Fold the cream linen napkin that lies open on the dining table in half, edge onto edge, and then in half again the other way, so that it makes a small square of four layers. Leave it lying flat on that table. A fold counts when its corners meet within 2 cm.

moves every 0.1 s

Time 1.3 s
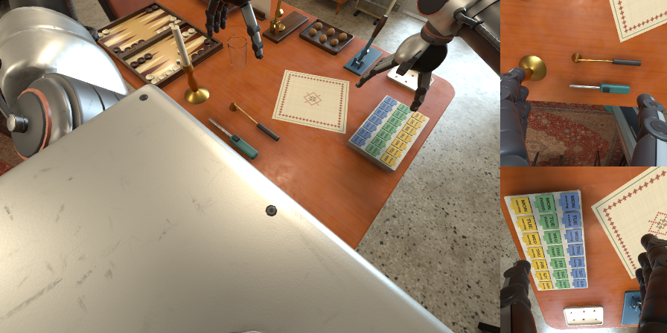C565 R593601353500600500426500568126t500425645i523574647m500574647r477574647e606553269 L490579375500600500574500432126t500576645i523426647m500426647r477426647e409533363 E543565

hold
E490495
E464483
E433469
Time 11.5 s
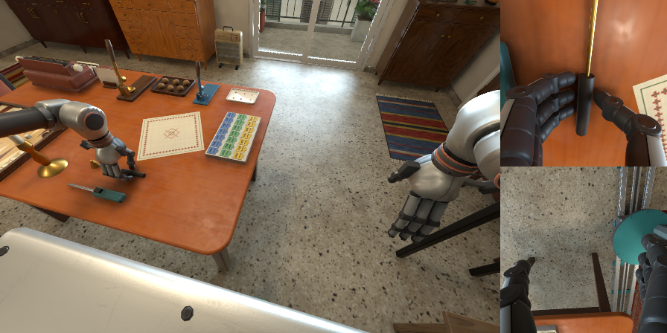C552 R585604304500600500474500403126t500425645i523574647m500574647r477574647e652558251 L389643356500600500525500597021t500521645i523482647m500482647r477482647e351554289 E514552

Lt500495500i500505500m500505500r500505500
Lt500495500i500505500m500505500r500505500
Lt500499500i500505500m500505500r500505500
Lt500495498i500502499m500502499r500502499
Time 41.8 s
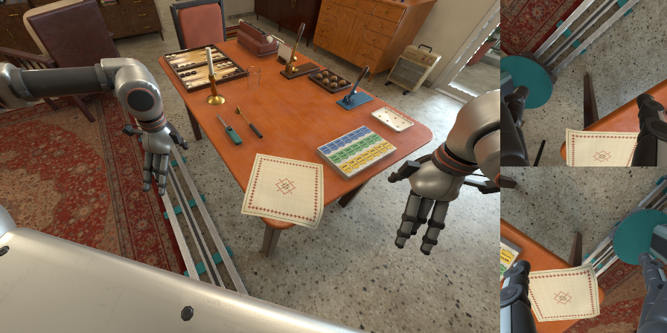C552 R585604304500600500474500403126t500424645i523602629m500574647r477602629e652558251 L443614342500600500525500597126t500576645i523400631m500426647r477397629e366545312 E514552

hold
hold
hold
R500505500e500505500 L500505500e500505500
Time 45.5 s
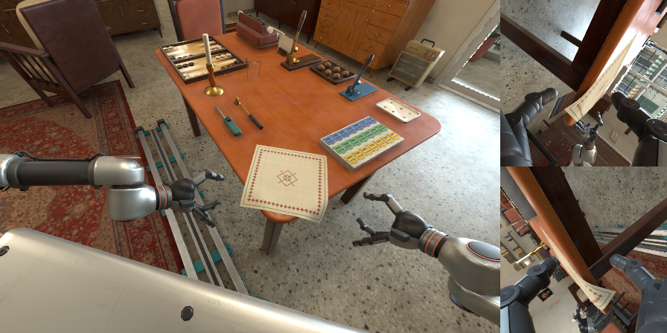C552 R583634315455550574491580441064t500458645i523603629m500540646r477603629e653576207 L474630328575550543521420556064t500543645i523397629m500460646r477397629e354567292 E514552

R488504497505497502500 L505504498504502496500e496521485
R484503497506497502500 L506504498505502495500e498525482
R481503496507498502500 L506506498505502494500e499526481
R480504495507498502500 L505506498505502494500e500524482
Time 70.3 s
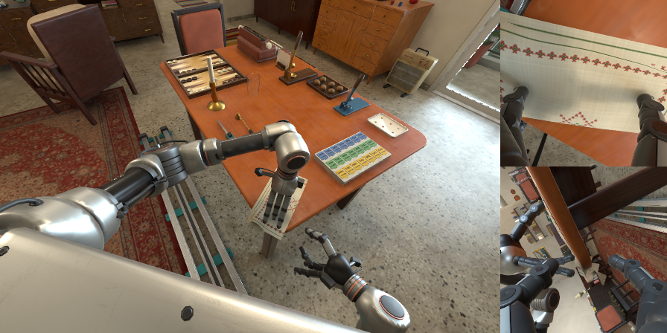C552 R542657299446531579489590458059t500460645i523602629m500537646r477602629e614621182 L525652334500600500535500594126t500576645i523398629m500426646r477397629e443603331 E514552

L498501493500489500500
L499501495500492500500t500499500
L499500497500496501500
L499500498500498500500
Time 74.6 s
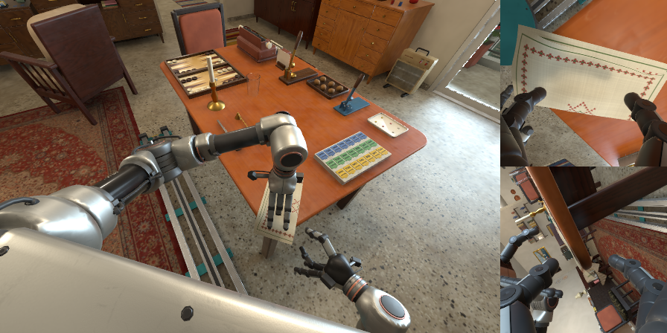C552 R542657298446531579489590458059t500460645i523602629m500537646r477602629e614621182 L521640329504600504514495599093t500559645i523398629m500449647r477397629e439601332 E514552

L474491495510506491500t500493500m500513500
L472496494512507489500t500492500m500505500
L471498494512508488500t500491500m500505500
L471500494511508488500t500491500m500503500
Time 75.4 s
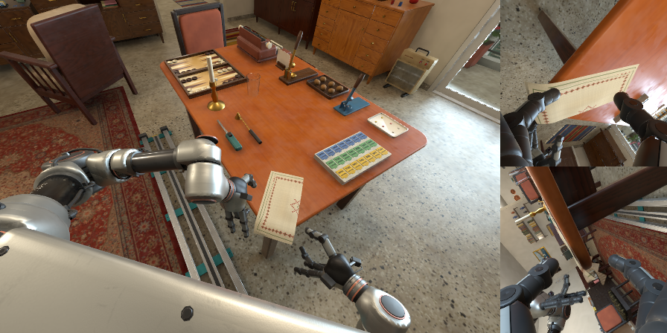C552 R542657298446531579489590457059t500460645i523602629m500537646r477602629e614621182 L497638325542584534525453585058t500544645i523398630m500469645r477398630e394599321 E514552

L471501494512508488500t500496500m500496500
L472503493512508488500t500497500i500499499m500491501
L474506493511507488500t500498500m500495501r500496496
L481509492510507490500r500496496
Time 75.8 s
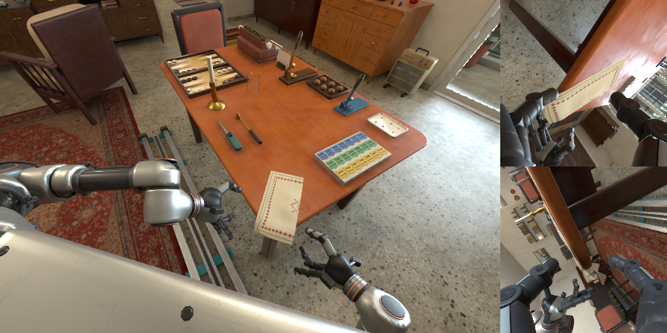C552 R542657299446531579489590458059t500460645i523602629m500537646r477602629e615621182 L486639322560569542524435572063t500542645i523399630m500461646r477401632e370591304 E514552

L489512492508506492500r500496496
L494513492506505493500i500498498e484504470
L497513492506504493500e487518460
L500513493507504494500e491526454
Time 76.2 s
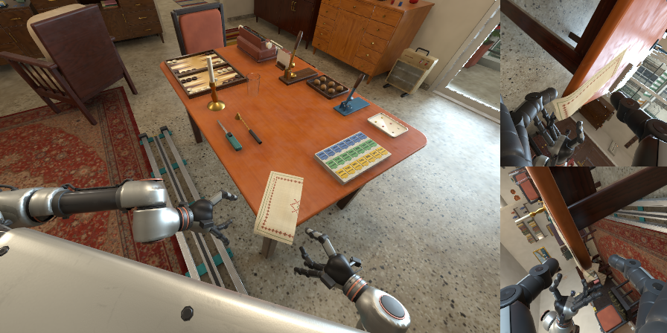C552 R542657298446531579489590457059t500460645i523602629m500537646r477602629e614621182 L484644318570557543522426563064t500542645i523399631m500460647r477401633e361592290 E514552

L502513494506504494500r500496496e496526456
L502513495506503494500e498521462
L504515494507504493500e501520466
L508519491509505491500r500496496e506522467
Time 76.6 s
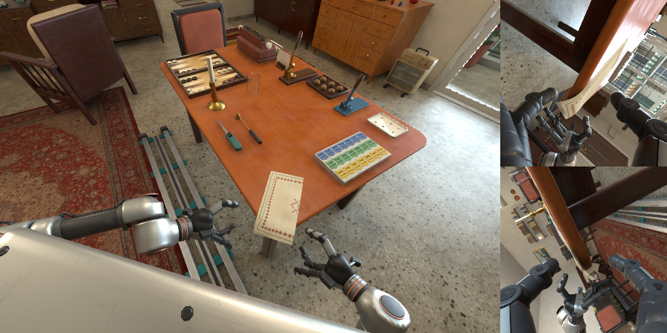C552 R542657298446531579489590457059t500460645i523602629m500537646r477602629e614621182 L485650316578545544518417553064t500542645i523399631m500460647r477402633e361602273 E514552

L512521490510506489500e509523473
L514518491509505491500e512521483
L513513494506503494500r500496496e511516491
L510508497503502497500e508510497
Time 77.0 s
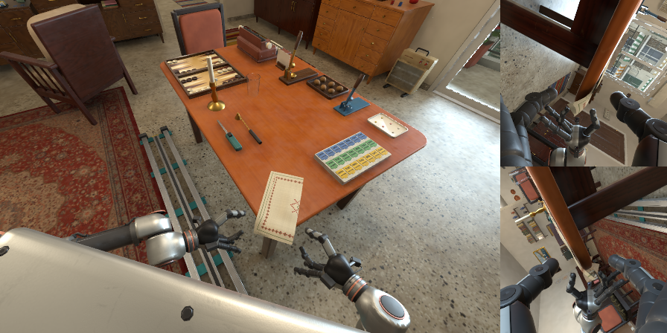C552 R542657298446531579489590457059t500460645i523602629m500537646r477602629e614621182 L491657313585531543511410542064t500542645i523399631m500460647r477402633e365611265 E514552

L506504498e505506499
hold
Lr500496496
L500500500
Lr500494494
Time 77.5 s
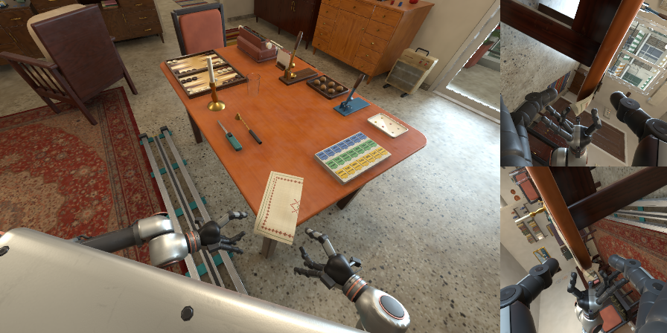C552 R542657298446531579489590458059t500460645i523602629m500537646r477602629e614621182 L492658312585530543511410542064t500542645i523399631m500460647r477402633e367613264 E514552

R497500500t500505500m500496500 L503500500t500496500i500498498m500505500r500495496
R491501502m500495500 L509501500t500495500
R485501504t500505500 L515501499m500505500
R481501504t500505500m500496500 L518501499t500495500m500505500e515517494
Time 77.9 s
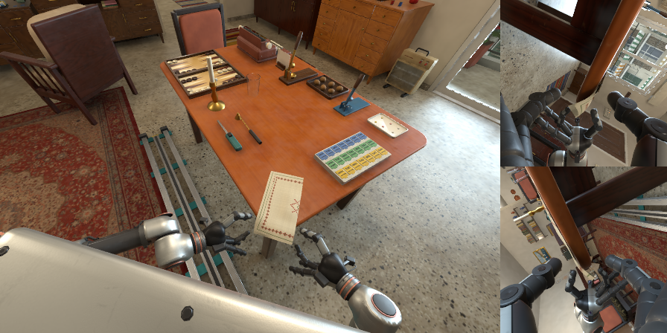C552 R538657300447531579489590458051t500465645i523602629m500533646r477602629e613623184 L497658312585530543511410542055t500538645i523400631m500465647r477398630e369616264 E514552

R480501504501499500500t500505500m500495500 L518501499t500495500m500505500
R482501503t500505500 L516501499t500495500m500506500
R486501502t500505500m500496500 L513500499t500495500m500506500
R492500502t500505500m500496500e504502510 L508500499t500495500m500506500
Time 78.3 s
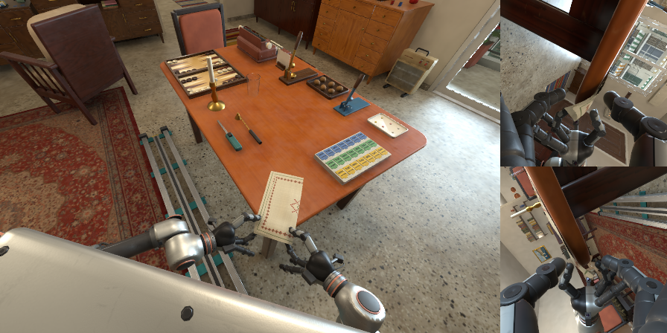C552 R531658301446530579489590458041t500470645i523602629m500529646r477602629e611627188 L503658312585530543511410542044t500533645i523400631m500471647r477397629e375622262 E514552

R496499501t500505500m500496500e506500508 L504500499t500495500m500506500
R499499500t500505500m500496500e505499505 L502498500t500495500m500506500e503503495
R500497500t500505500m500496501e504499503 L500496500t500495500m500506500
R500496499t500505500m500496500e504498502 L500495499t500495500m500506500
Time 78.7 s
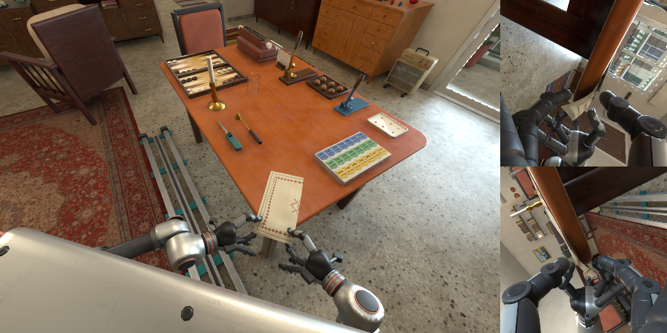C552 R530657301446530579489590458031t500475645i523602629m500524647r477602629e613626191 L504657311585530543511410542032t500528645i523400631m500478647r477397629e376623261 E514552

R499496499t500505500m500496500e504498502 L500495498t500495500m500506500
R500496500t500505500m500495500e503498502 L500496498t500495500m500506500e501501493
R500497499t500505500m500495500e503499502 L500496498t500495500m500506500
R500497499t500505500m500495500e503499501 L500496498t500495500m500506500
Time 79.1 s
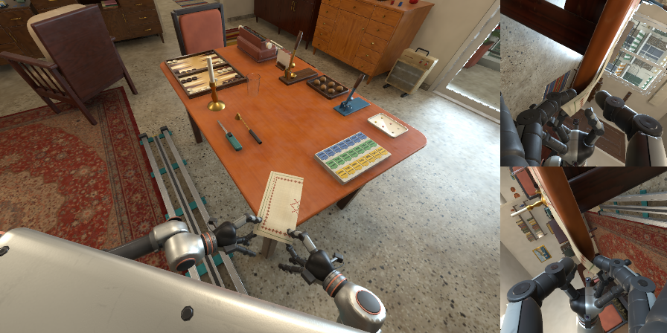C552 R530655301446530579489590458021t500480645i523602629m500519647r477602629e614626192 L504655311585531543511410542020t500522645i523400631m500485647r477397629e377623259 E514552

R500498499t500505500m500495500e502499501 L500497498t500495500m500506499
Rt500505500m500495500e500499500 L500498498t500495500m500506499e502502493
R499499499t500505500m500495500 Lt500495500m500506500
Rt500505500m500495500 L500500498t500495500m500505500
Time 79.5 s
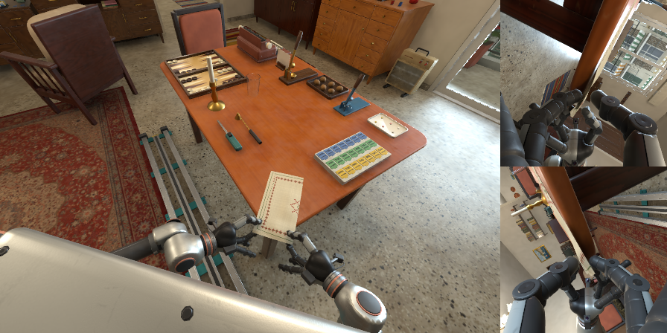C552 R530655300446530579489590458010t500486645i523602629m500514647r477602629e615625192 L504655310585530543511410542008t500517645i523400631m500491647r477397629e377624256 E514552

R500500499t500505500m500495500 Lt500495500m500505500
Rt500505500m500495500 Lt500495500m500506500
Rt500505500m500495500 Lt500495500m500505500
Rt500505500m500495500 Lt500495500m500505500
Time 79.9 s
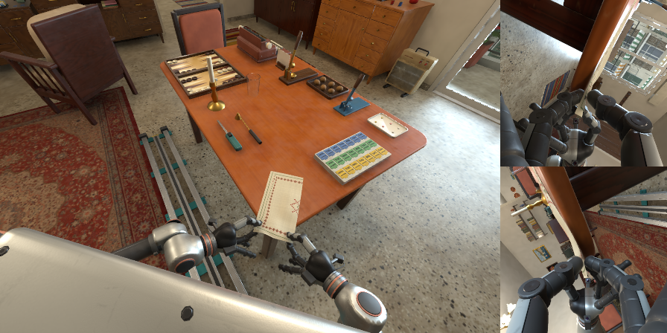C552 R530655300446530579489590458000t500491645i523602629m500509647r477602629e615625192 L504655310585530543511410542000t500513645i523400631m500495648r477397629e377624256 E514552

Rt500505500m500495500 Lt500494500
Rt500506499m500493499 Lt500493499
Rt500505499m500492499 Lt500496498m500507497
Rt500507497i500499501m500490496r500499501 Lt500490496i500500499m500516493r500502502
Rt500513494i500496503m500482491r500496504 Lt500486493i500503502m500523488r500505504
Rt500518492i500494505m500476487r500494505 Lt500484492i500506505m500525486r500507506
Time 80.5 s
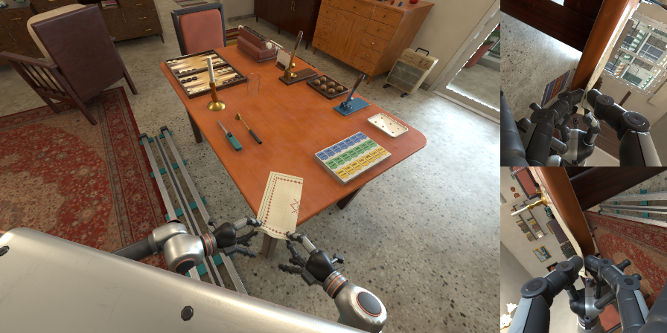C552 R530655300446530579489590458000t500491646i523601630m500508648r477602630e615625192 L504655310585530543511410542000t500512646i523403634m500496648r477399631e377624256 E514552

Ri500494505r500494505 Li500506504r500506505
Rt500517492i500494505r500494505 Li500504503m500524487r500506505
Ri500494505r500494505 Li500503502r500506505
Ri500493504r500493505 Lt500484493i500505503r500506504
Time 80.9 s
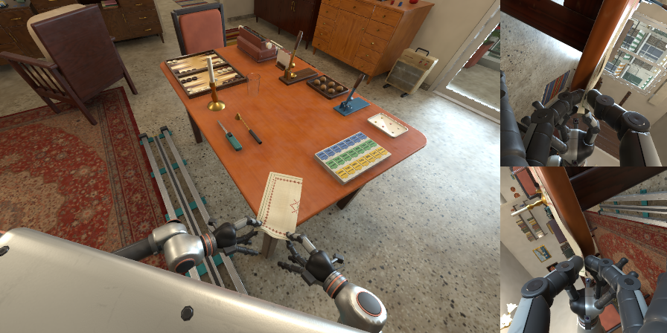C552 R530655300446530579489590458000t500491646i523594636m500509648r477595636e615625192 L504655310585530543511410542000t500512646i523409638m500496648r477406637e377624256 E514552

R500499501499500500500i500493504 L500500500499500500500i500504502
R500497501497500501500i500493504 L500498500496500501500i500504502r500504502
R500494501493500502500i500493504r500496503 L500495500493500502500i500505503r500505503
R501491502489500503500i500494504r500495503 L500491501489500503500i500506503r500506503e505504496
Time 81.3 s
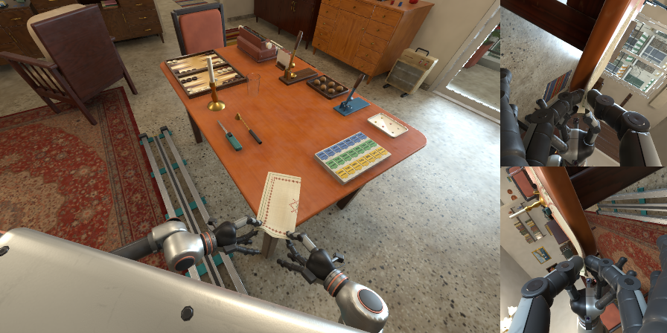C552 R530653300445533577488588454000t500491646i523586641m500509648r477589640e620623198 L504654310585534541512413547000t500512646i523414641m500496648r477412640e377624256 E514552

R501488503485500504500i500493503r500496502 L501488503485500504500r500506503e508506498
R501488503483500504500i500494503r500499500 L501487504484500504500e509507505
R502488504483500504500r500499500 L501488505484500504500i500503501r500504502e509507511
R502488505484500504500r500497502 L502488505484500504500i500503501r500504502e511508515
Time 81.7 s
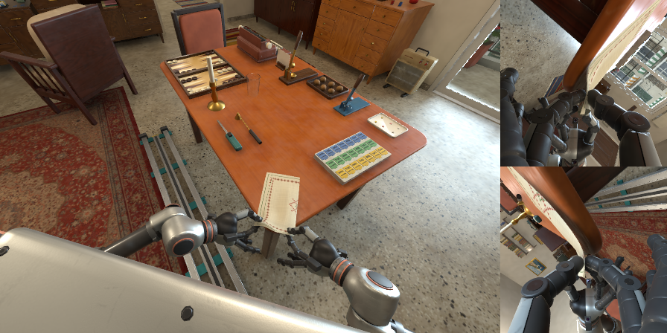C552 R530648302443547568482574435000t500491646i523579644m500509648r477585642e632616214 L504649311582547531517427566000t500512646i523420644m500496648r477418643e381627257 E514552

R502487506484499504500r500495502 L502488506484500504500r500504502e513507519
R502488507483499503500 L502488507484500504500e514506523
R502489508483500504500r500498501 L503489509483500504500
R503489509483500504500r500497501 L503490509483500504500
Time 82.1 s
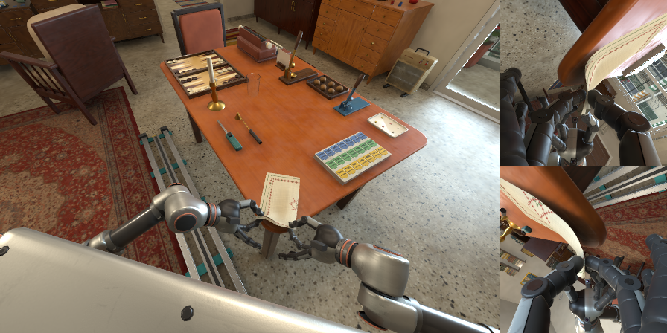C552 R531643304440558554479554419000t500491646i523578645m500509648r477580644e638609228 L505644313579559518521447582000t500512646i523422645m500496648r477422645e387630267 E514552

R503489510483500504500 L503490509484500504500
R503489511484500504500 L503490510484500505500
R503491511484499504500 L503491511484500505500
R504492512483499504500 L504492512484500504500
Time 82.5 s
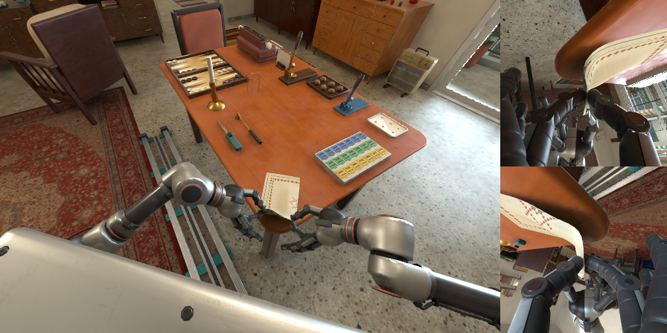C552 R532639309436566539476531408000t500491646i523578645m500509648r477577645e642599240 L506640317575566503523470593000t500512646i523422645m500496648r477422645e394631279 E514552

R504492513483500504500 L504492513484501504500
R504492513483500504500 L504493513484501504500
R504492514483500504500 L504494514484500504500
R505493515484500504500 L505494514484500504500
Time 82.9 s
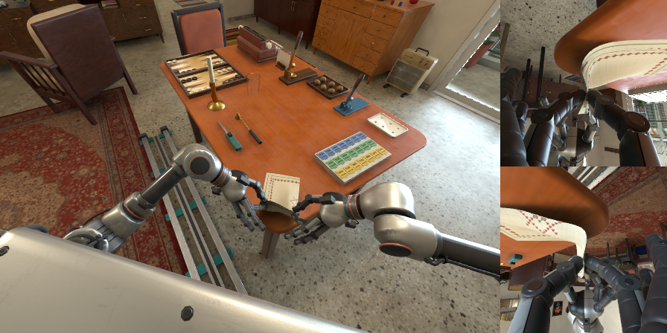C552 R534635314431569522475506403000t500491646i523578645m500509648r477577645e643589252 L508637323571569485525495597000t500512646i523422645m500496648r477422645e403630291 E514552

R505494516484500504500 L505494515484500505500
R505495517484499504500 L505495516485500505500
R505496517484499504500 L505496517485500504500
R505496518484500504500 L506497517485500503500
